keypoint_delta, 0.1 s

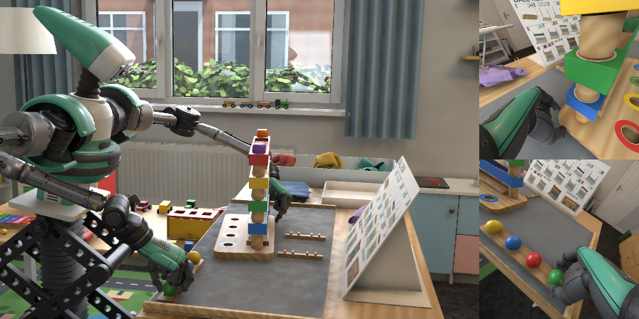R -147 514 1187, -1 98 21, 100 0 2, 24, tips 15 26 123, 23 66 125, 6 65 124, -10 43 55, -22 42 51. L 110 525 1770, -29 87 -40, -80 0 59, 14, tips 9 -26 124, 15 -66 126, 6 -44 66, -10 -42 59, -21 -41 53. Base. Camera 549, 0 19 98, 100 -1 0

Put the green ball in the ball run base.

R499500499516501500486501499t501505499i500497499m500498499r500499501l500500500 L492501489509500491487500507t510490498i501509498m500499500r500501500l500500500 B500500500
